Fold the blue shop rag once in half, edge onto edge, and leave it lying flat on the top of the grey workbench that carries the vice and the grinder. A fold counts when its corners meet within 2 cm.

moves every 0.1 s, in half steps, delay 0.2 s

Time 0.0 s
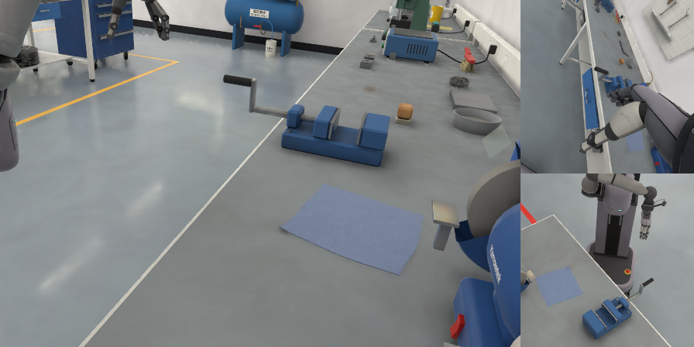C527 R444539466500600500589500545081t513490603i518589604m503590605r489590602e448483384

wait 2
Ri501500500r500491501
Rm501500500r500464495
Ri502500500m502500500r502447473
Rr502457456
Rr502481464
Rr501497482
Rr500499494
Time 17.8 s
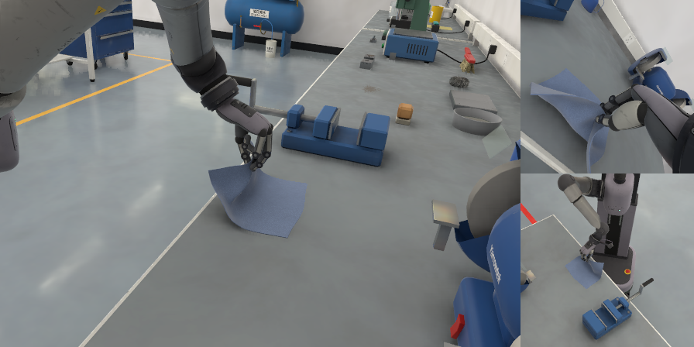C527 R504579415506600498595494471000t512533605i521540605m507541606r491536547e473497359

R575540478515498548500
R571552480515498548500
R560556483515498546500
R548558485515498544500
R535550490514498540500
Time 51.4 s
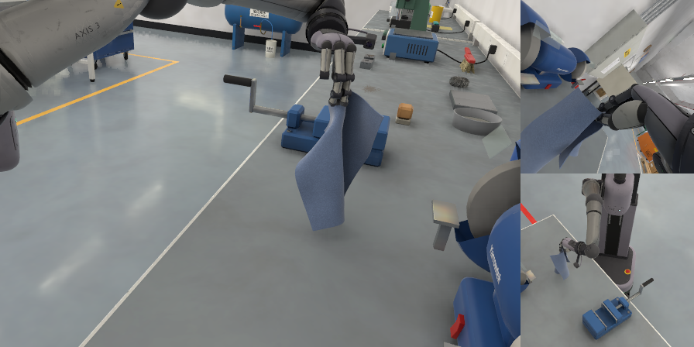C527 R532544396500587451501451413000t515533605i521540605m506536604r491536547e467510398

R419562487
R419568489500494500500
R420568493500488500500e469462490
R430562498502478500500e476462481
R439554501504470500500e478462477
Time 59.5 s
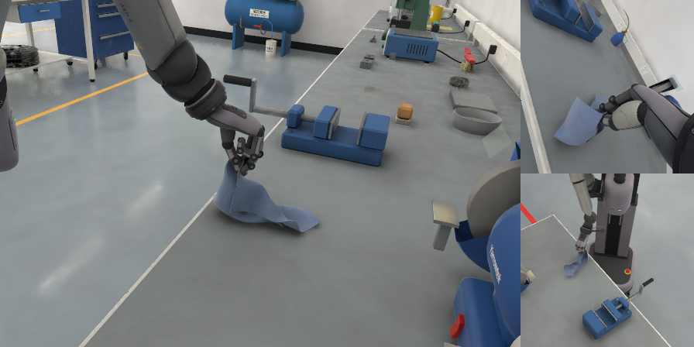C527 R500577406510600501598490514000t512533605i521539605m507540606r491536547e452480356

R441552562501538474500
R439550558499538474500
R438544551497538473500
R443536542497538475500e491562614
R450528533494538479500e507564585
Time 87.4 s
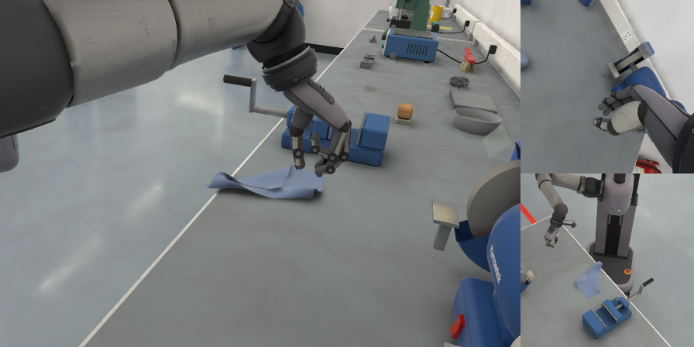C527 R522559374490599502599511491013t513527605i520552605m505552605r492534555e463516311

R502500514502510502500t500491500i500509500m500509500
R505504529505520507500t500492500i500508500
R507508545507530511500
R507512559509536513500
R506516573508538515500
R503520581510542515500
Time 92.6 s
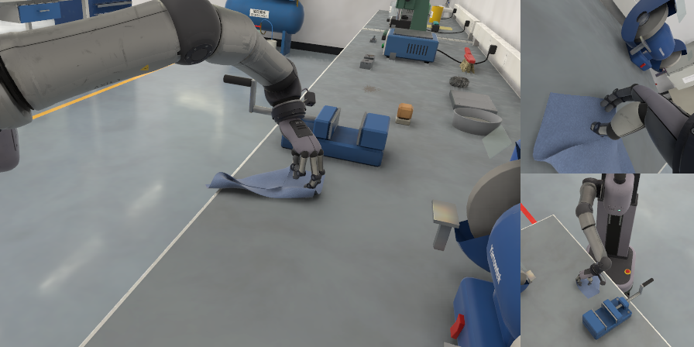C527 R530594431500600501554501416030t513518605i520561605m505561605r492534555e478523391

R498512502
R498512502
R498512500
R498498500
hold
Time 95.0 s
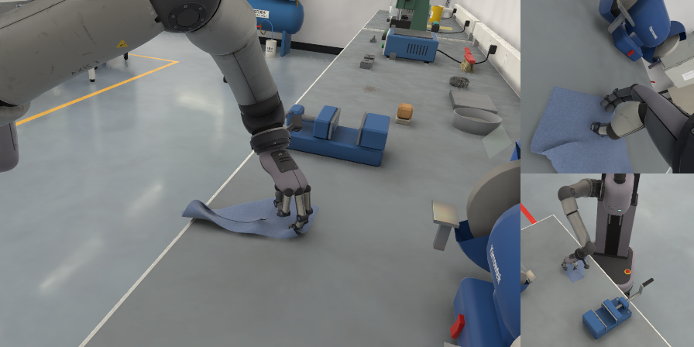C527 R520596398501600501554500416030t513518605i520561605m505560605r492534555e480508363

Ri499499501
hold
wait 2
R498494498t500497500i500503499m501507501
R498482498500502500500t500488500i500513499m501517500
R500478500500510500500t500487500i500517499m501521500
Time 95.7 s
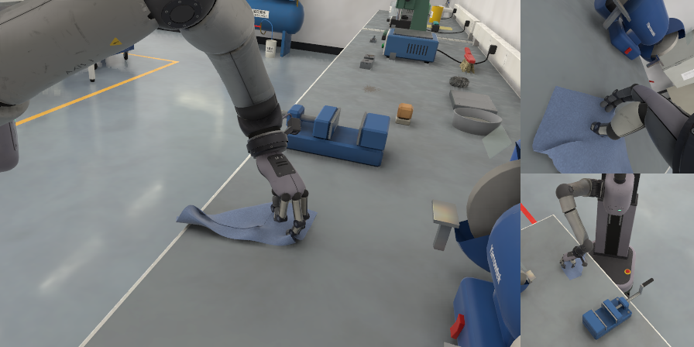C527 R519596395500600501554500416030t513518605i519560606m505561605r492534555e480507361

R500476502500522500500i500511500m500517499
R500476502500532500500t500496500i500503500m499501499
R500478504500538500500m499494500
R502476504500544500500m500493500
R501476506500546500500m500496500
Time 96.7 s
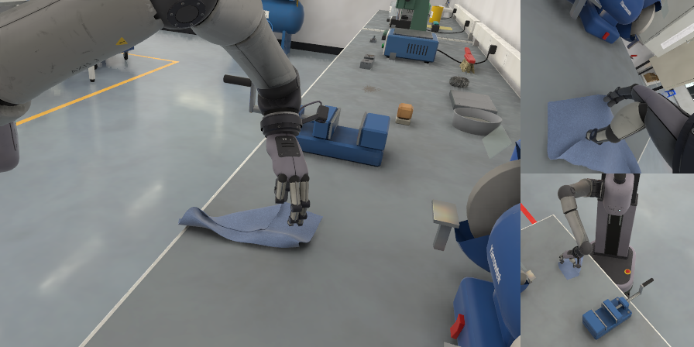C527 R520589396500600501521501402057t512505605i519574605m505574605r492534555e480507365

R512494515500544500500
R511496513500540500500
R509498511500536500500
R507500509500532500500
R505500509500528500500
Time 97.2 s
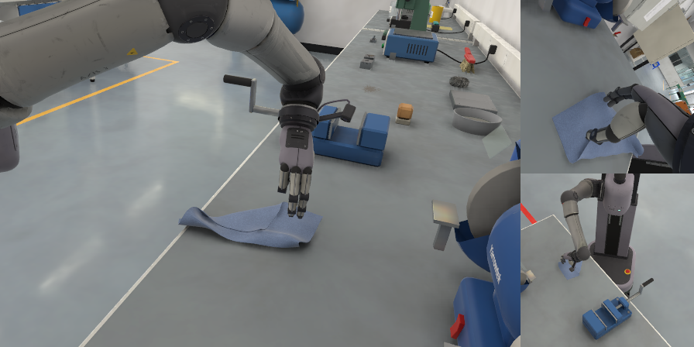C527 R523587399500600501490501401057t512505605i519574605m505574605r492534555e482512370

R501500506500520500500
hold
hold
hold
hold
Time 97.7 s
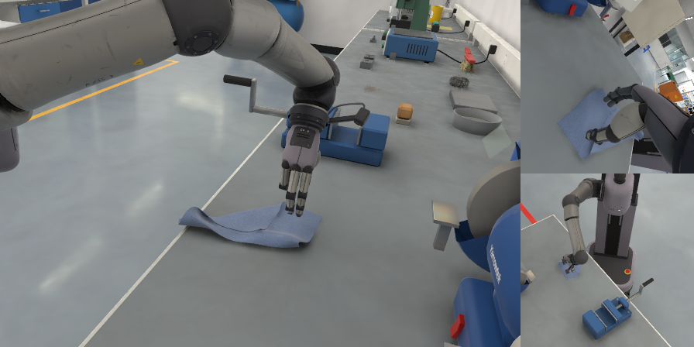C527 R524587400500600501470501405057t512505605i519574605m505574605r492534555e483516373

R509512489
R518526480
R523538476
R518538480
R509528489
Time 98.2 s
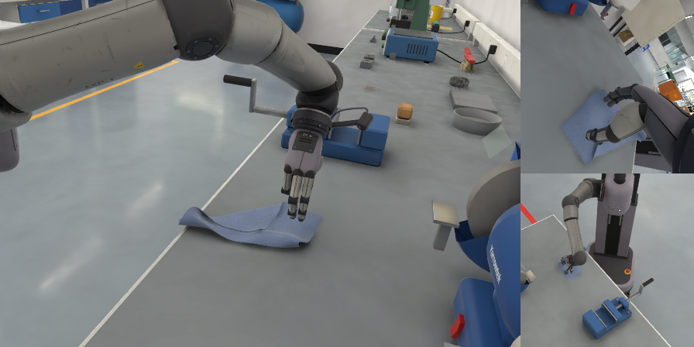C527 R525588399500600501470501405057t512505605i519574605m505574605r492534555e483517373

hold
hold
hold
hold
R498500500
R498504500
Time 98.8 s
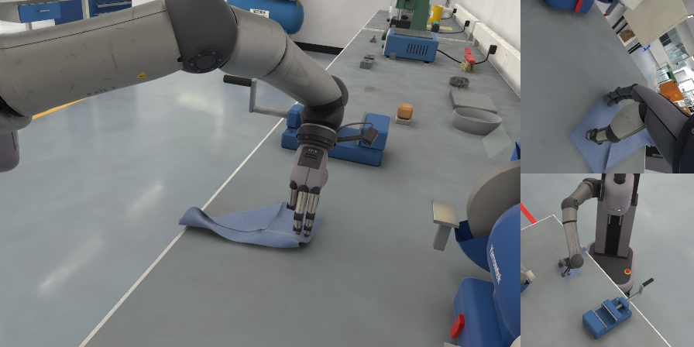C527 R528594396500600501470501405057t512505605i519574605m505574605r492534555e484520372

R498508500
R498510502
R498510502
R498510502
R498510502
R498512502
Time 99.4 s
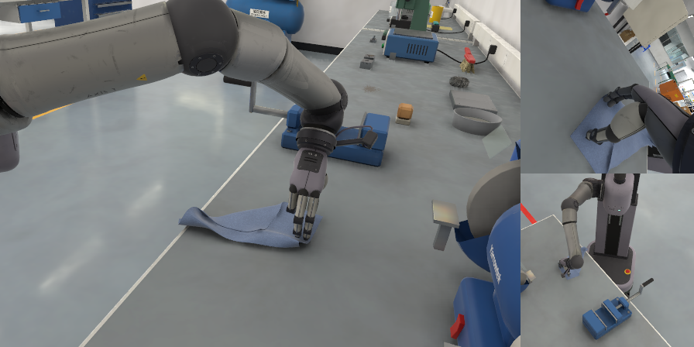C527 R528595396500600501470501405057t512505605i519574605m505574605r492534555e485521373

R498498502
Ri501499500
hold
hold
hold
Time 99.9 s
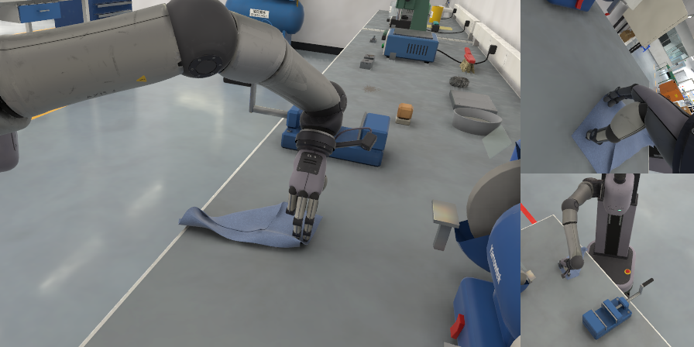C527 R528596396500600500470500405057t512505605i519574605m505574605r492534555e485522373

Rm500499501
hold
R498502500
R496506502
R483506506
R466506512
R445504520
R429504524
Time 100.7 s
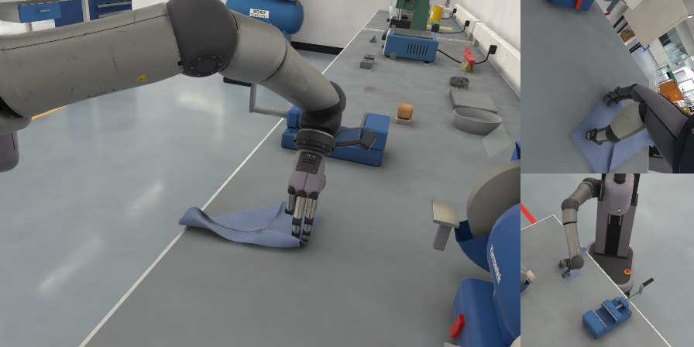C527 R527596397500600500470500405056t512505605i520574605m506573605r492534555e485521373

R416504529m499501501
R410504532
R406504534
R404504534m499502501
R402504533
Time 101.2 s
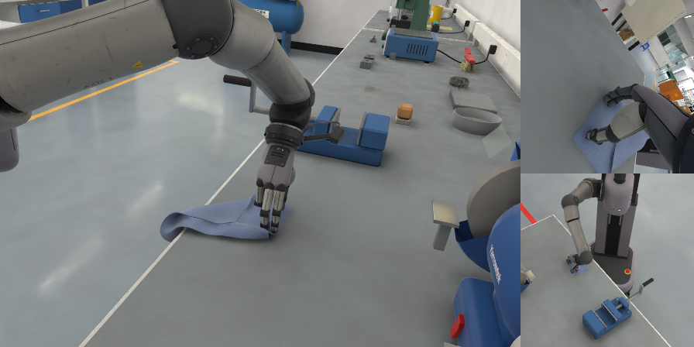C527 R514596401500600500470500405056t512505605i520574605m505573605r492534555e483516372

R402504533
R408504532
R416504529
R431504524
R446504518
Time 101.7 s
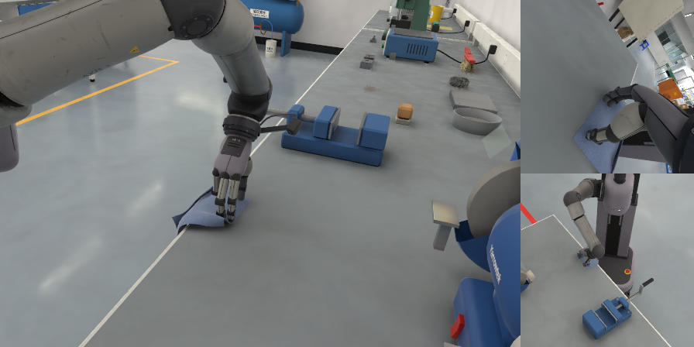C527 R496596408500600500470500405056t512505605i520574605m505574605r492534555e481511373

hold
R481504506
hold
hold
hold
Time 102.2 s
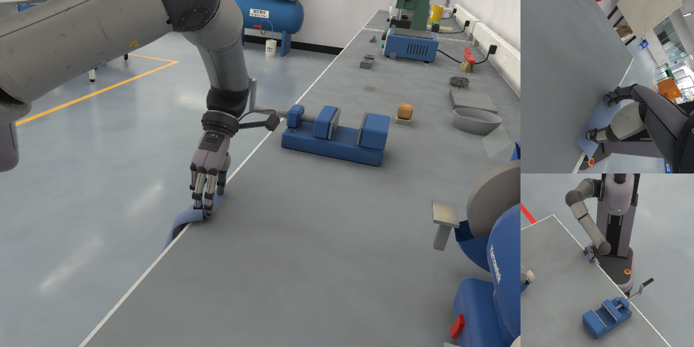C527 R488596410500600500470500405056t512505605i520574605m505574605r492534555e479510375

hold
hold
hold
hold
hold
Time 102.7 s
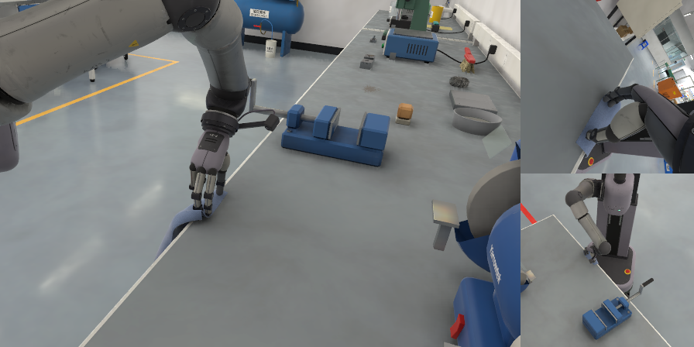C527 R488596410500600500470500405056t512505605i520574605m505574605r492534555e479510375

hold
hold
hold
hold
hold
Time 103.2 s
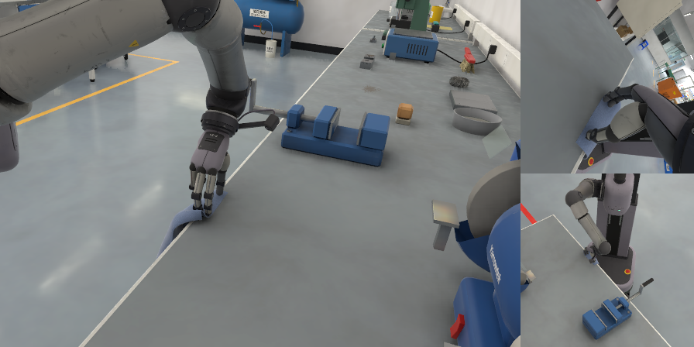C527 R488596410500600500470500405056t512505605i520574605m505574605r492534555e479510375

hold
hold
hold
Rm500500501
Rm500500501
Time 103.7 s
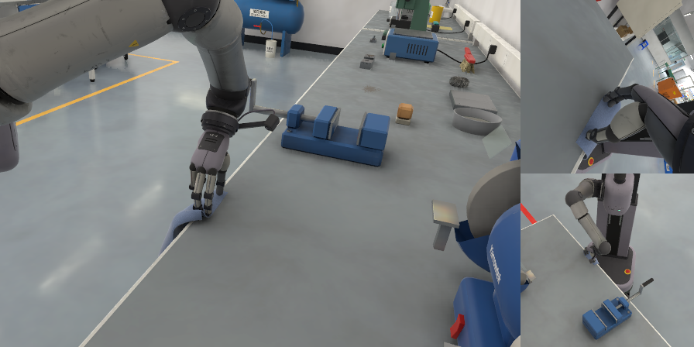C527 R488596410500600500470500405056t512505605i520574605m505574605r492534555e479510375

Rm501500500
Rm500500501
Rm499500500
hold
hold
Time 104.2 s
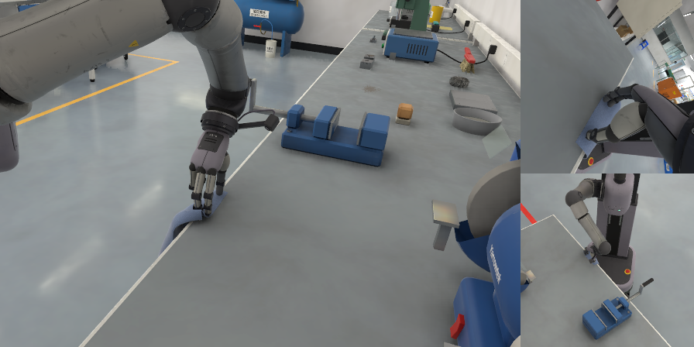C527 R488596410500600500470500405056t512505605i520574605m506574605r492534555e479510375

R498504502m500500501
hold
Ri499500500
hold
hold
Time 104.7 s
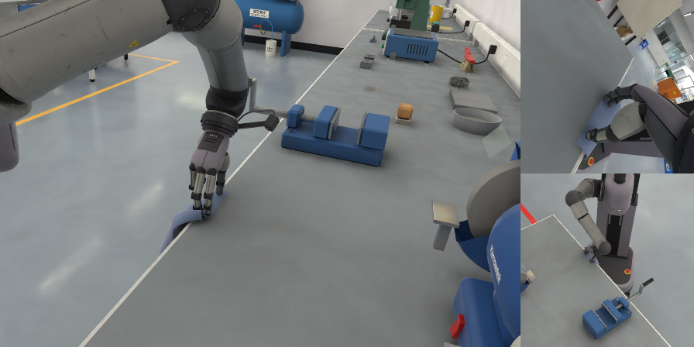C527 R488596410500600500470500405056t512505605i520574605m505574605r492534555e479510376

hold
hold
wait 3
R508504497
R519506492
R536506484
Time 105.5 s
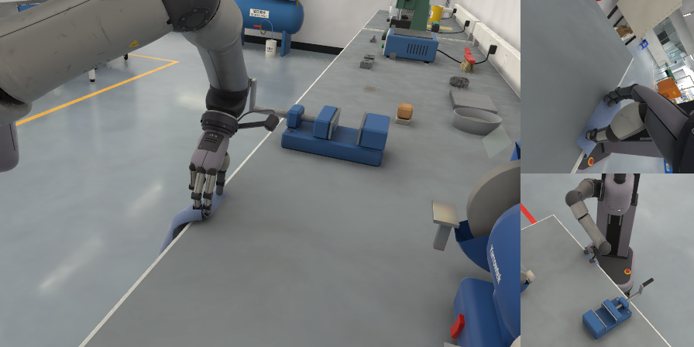C527 R488596410500600500470500405056t512505605i519574605m505574605r492534555e479510376

R553506478
R567506473
R576506468
R580506467
R582506465m501501501
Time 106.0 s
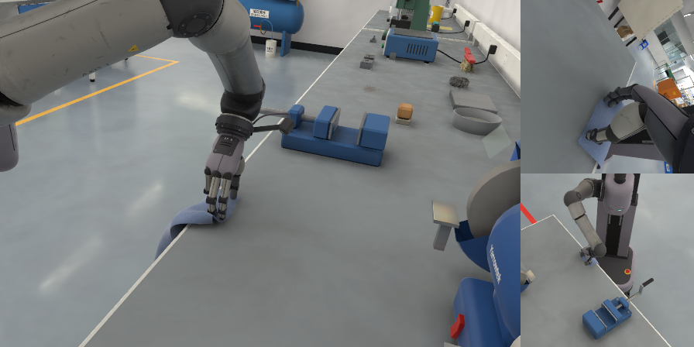C527 R496596407500600500470500405056t512505605i519574605m504573605r492534555e481511374

R582506465
R585506463500500498500m502501501
R585506463
R585506463
R585506463
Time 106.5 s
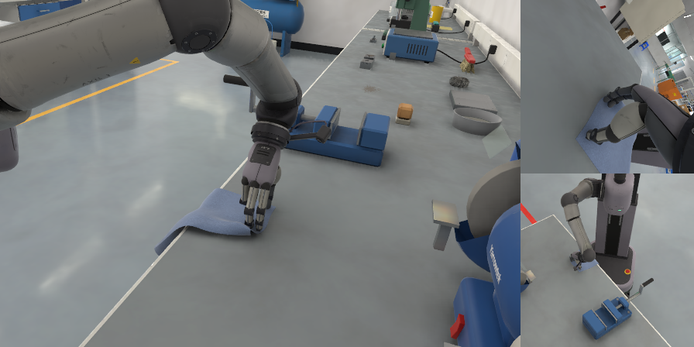C527 R511596401499600500469500405056t512505605i519574605m505573605r492534555e483515371

R582506465m501502501
R578506466
R572506470
R559506474
R547506479
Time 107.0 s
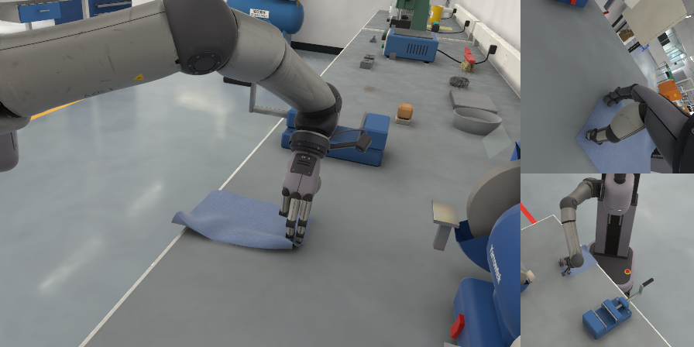C527 R527596394499600500469500405056t512505605i519574605m506573605r492534555e485520370

R530504487
R517502492m500501502
R506492497
R502480498502496498500m500501501
R500470500502484498500
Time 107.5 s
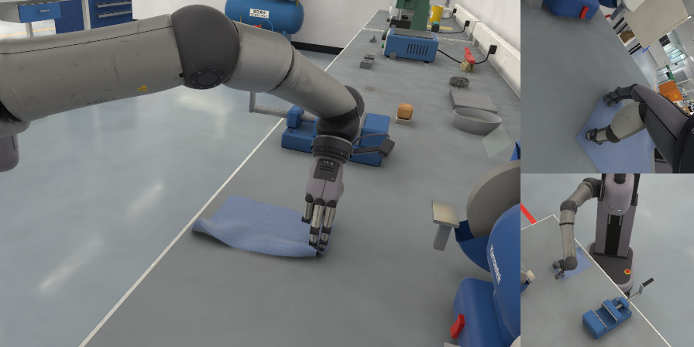C527 R534596391500600500469500405056t512505605i519574605m506574605r492534555e486524371

R498462502500466500500
R492456503500446500500m500499499
R488454503500428500500
R481452504500416500500e473424457
R477450506500410500500
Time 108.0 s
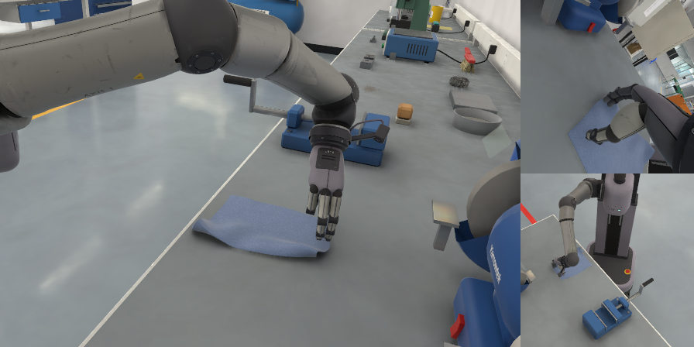C527 R534591391500600501483500402057t512505605i519574605m506574606r492534555e485519369

R469452509500404500500
R461454510500402500500
R454458511500400500500
R448462514500402500500
R444468516500408500500
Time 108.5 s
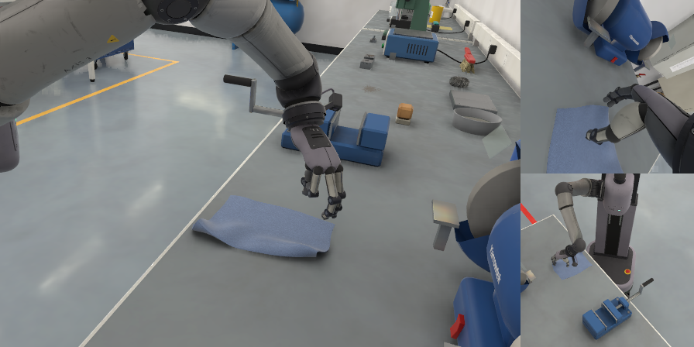C527 R529581392500600501547501412056t512505605i519574605m506574605r492534555e479505359

R442472516500416500500
R446478514500426500500
R452484513500438500500
R467490510500458500500
hold
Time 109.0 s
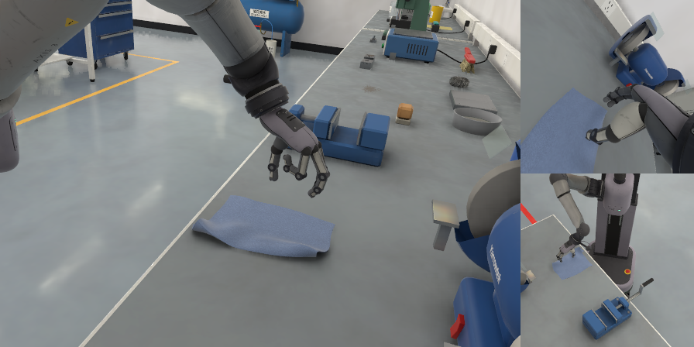C527 R519576394500600500588501452056t512505605i519574605m506574605r492534555e472498344

hold
R496498502
hold
hold
R500514518t500495500i501505500m500505500
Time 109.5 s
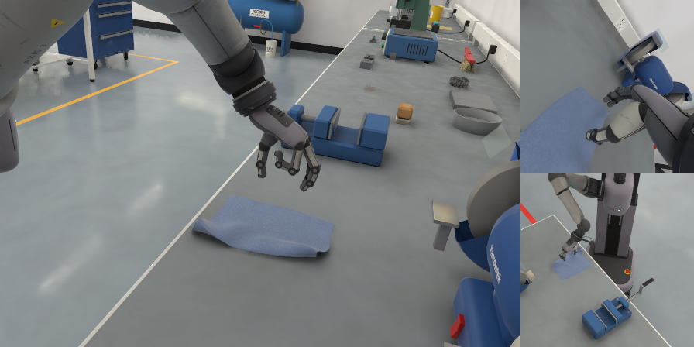C527 R516575395500600500594501465056t512505605i519574605m506574605r492534555e470497340

R502532536t500488500i500510501m500512500
R502554555500498500500
R503568561i500506499
R500572552
R500570540
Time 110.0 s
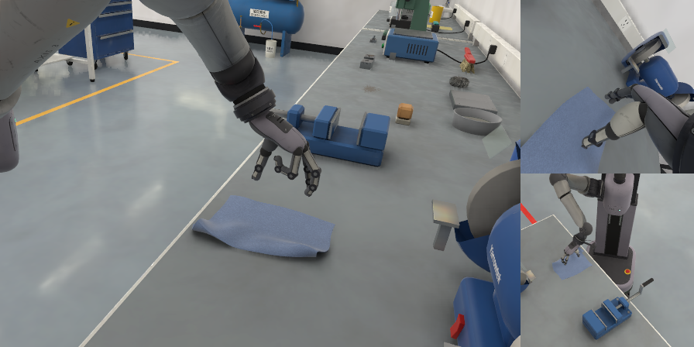C527 R517580400499600500594501465077t512494605i520584606m506584606r492534555e472498345

R499560526500498500500
R498548516
R499532508
hold
hold
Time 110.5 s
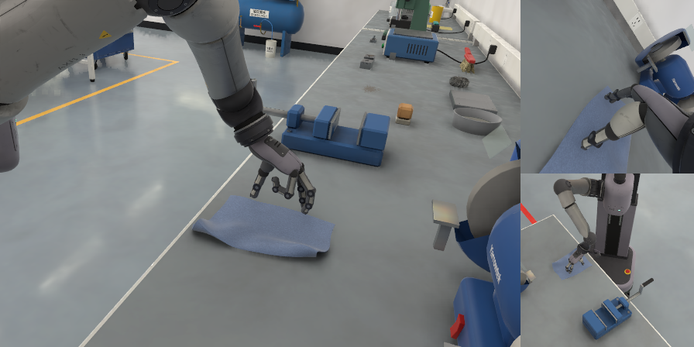C527 R517592407499600500594501466078t512493604i520582606m506585606r492534555e478503355

hold
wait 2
R498502502
R498508502
R498512502
R498512502
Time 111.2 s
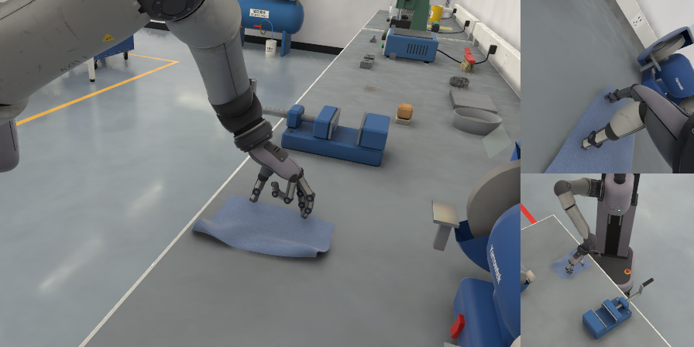C527 R517594407499600500594501466078t512493604i520582606m506585606r492534555e478504357

R498512500
R498512500
R498512500
R498498502i500504498
Ri500505498m499500500
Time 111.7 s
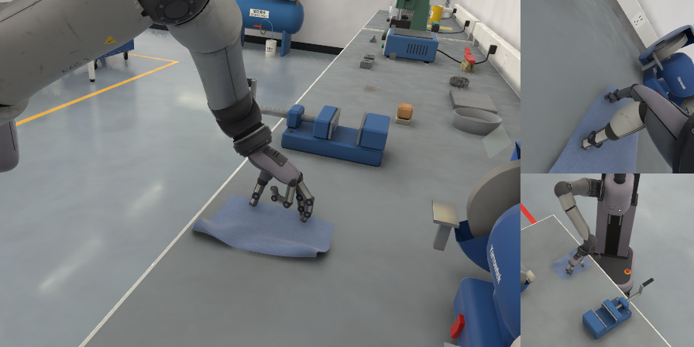C527 R517596407500600500594500466078t512493604i520582606m506586605r492534555e479505357

Ri501505498
Ri501506497
Ri501505497
Ri501505497
R498500500i500502499
R498504500i500501499
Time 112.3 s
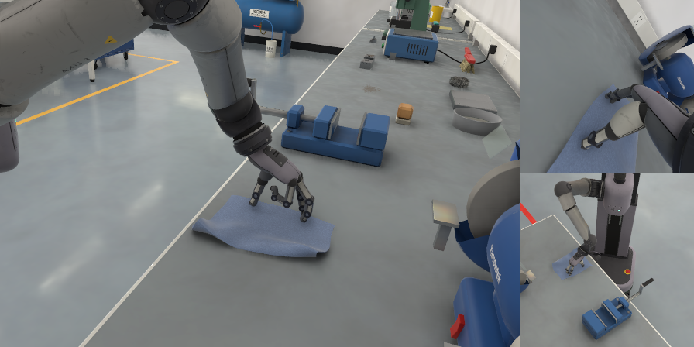C527 R517596407499600500594501466080t512493604i520585606m505586605r492534555e479505358

R498506500
hold
Rm501500500
hold
Ri500503498
Ri500503498
Ri500504497
R500504500502504502500
R504504498502514502500i500503497
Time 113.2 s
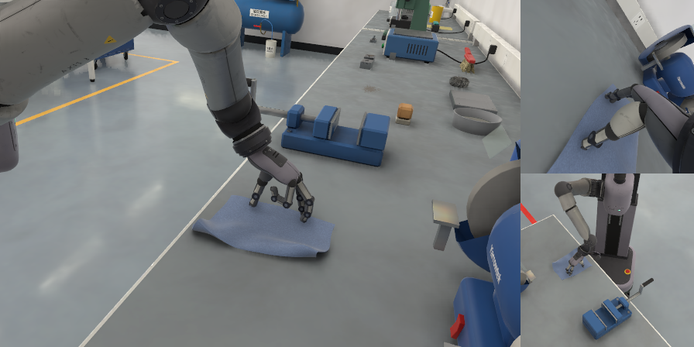C527 R517596407500600500594500466079t512493604i520584606m506586605r492534555e479505358

R509504495502528502500i500501500m500500501
R515504490500546502500i500499502
R520504486500560502500m499500501
R522504484500570502500
R520506484502576502500
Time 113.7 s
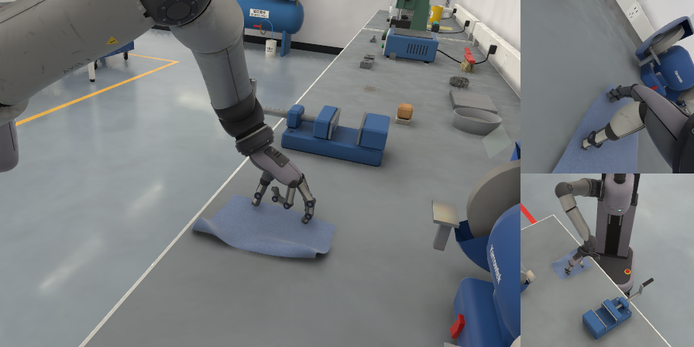C527 R518596406500600501589500455081t512493604i520588604m506586605r492534555e479506359

R518506484502578502500i500499500m498499501
R514506485502580502500
R508506487502580502500
R501506488502580502500
R495506491502580502500
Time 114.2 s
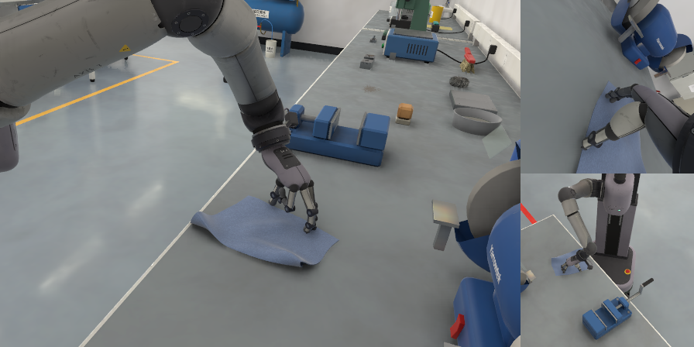C527 R522596403500600501559501419080t512493604i520585605m505586605r492534555e481510366

R491506493502580502500
R486506496502580502500
R482506498502578502500
R476506501502574500500
R469506505502568500500m499497501
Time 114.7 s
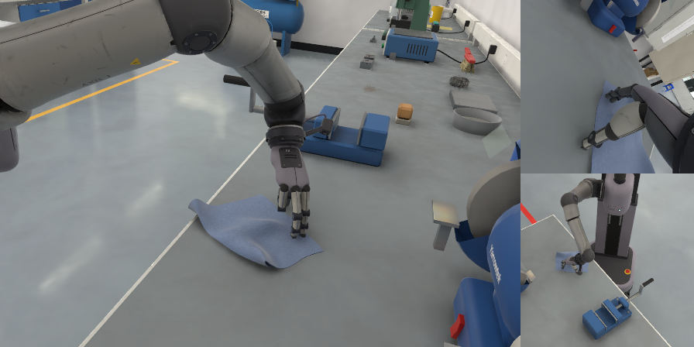C527 R522596402500600501510501401080t512493604i520585605m505587605r492534555e483515371

R459506509502556500500
R446506514502542500500
R432506519502526500500m499496501
R419504523
R411504526
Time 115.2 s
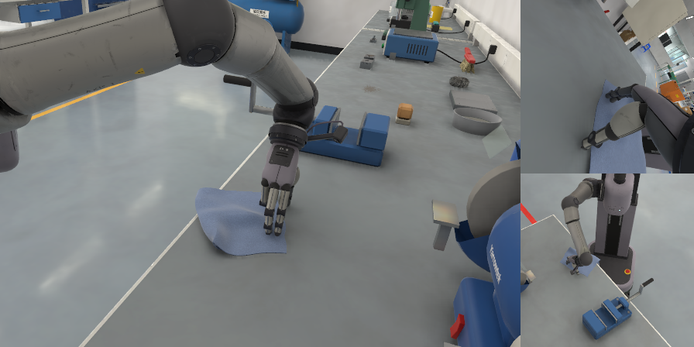C527 R516596402501600500469500405081t512493604i520585605m505587605r492534555e484518372

R409504526
R409504526m499497501
R415506525
R423506522
R434506519
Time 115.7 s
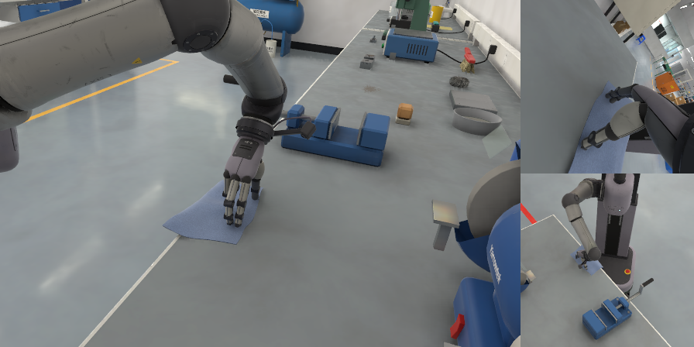C527 R501596406501600500463500407080t512493604i520585605m505585605r492534555e482514372

R448506514
R462504512
Rm499499501
hold
hold
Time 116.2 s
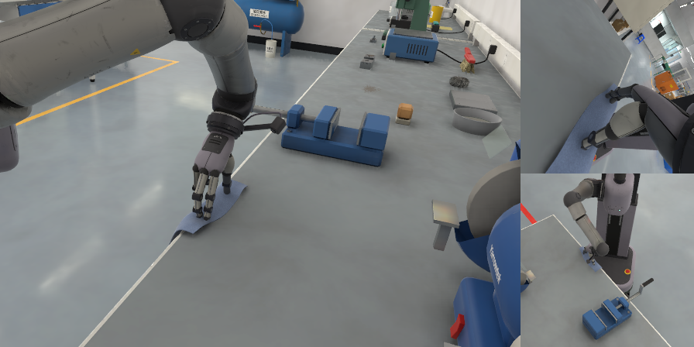C527 R490596409500600500463500407079t512493604i520585605m505585605r492534555e481512374

hold
Rm499499501
hold
hold
Rm499499501
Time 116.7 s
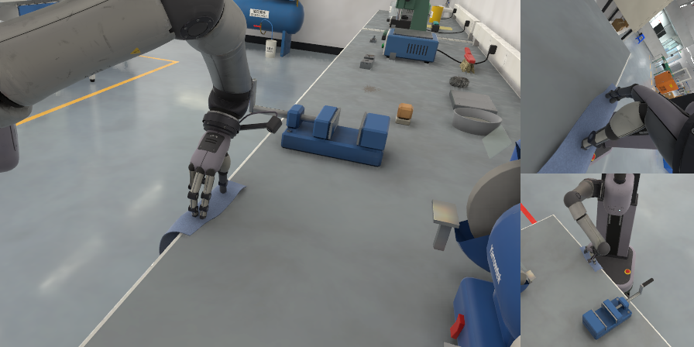C527 R488596410500600500463500407080t512493604i520585605m505585605r492534555e481512374

hold
Rm499500501
R498506502
hold
hold
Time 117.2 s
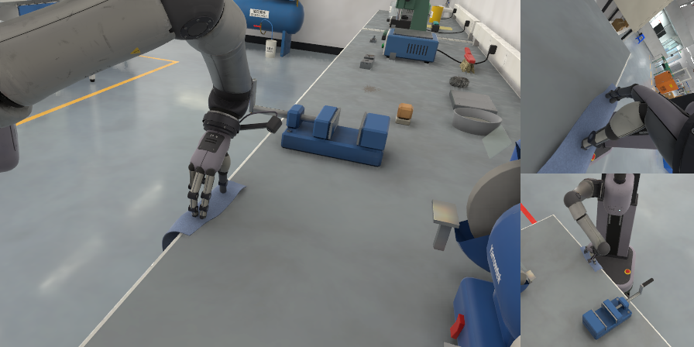C527 R488596410500600500463500407080t512493604i520585605m505585605r492534555e481511374

hold
hold
hold
hold
Rm499500500
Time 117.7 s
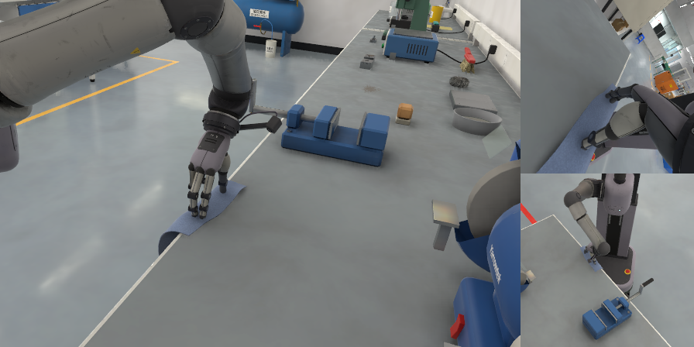C527 R488596410500600500463500407080t512493604i520585605m505586605r492534555e481512374

hold
hold
hold
hold
Rm499499501
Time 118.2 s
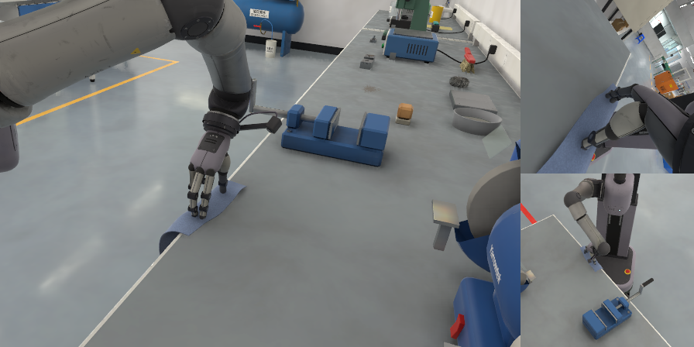C527 R488596410500600500463500407080t512493604i520585605m505586605r492534555e481512374

hold
hold
hold
hold
hold
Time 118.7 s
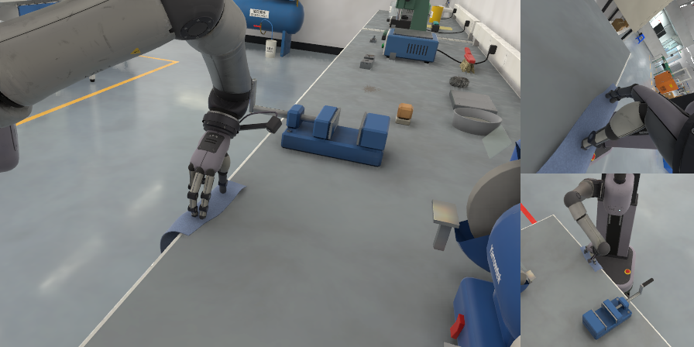C527 R488596410500600500463500407080t512493604i520585605m505586605r492534555e481512374

hold
hold
hold
hold
Rm499499502
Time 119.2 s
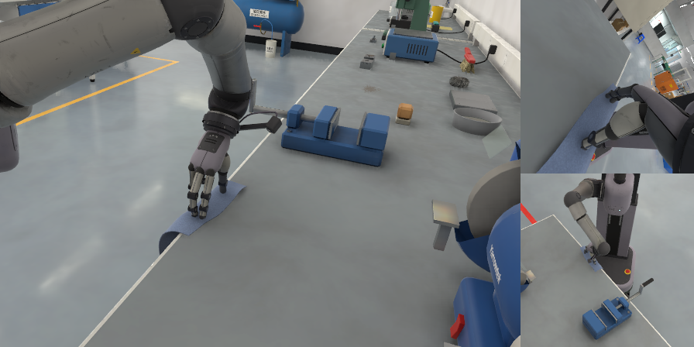C527 R488596410500600500463500407080t512493604i520585605m505586605r492534555e481512374

hold
hold
Rm499499501
hold
hold
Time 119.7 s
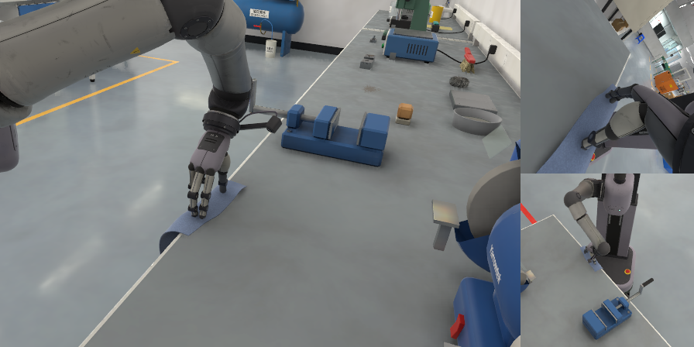C527 R488596410500600500463500407080t512493604i520585605m505586606r492534555e481512374

hold
Rm499499500
hold
hold
hold
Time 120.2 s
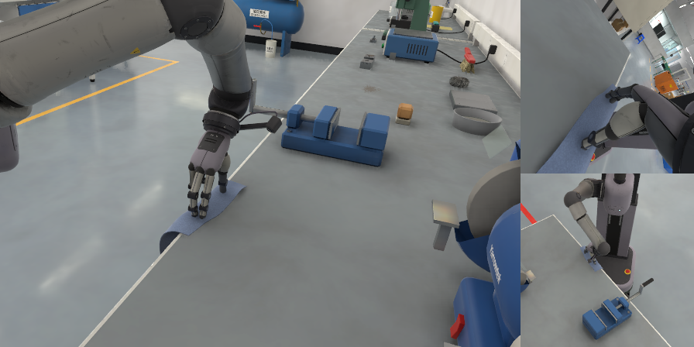C527 R488596410500600500463500407080t512493604i520585605m505586606r492534555e481512374

hold
hold
R506506501
R514506498
R528506497502498498500
R543506497502496498500m501499501
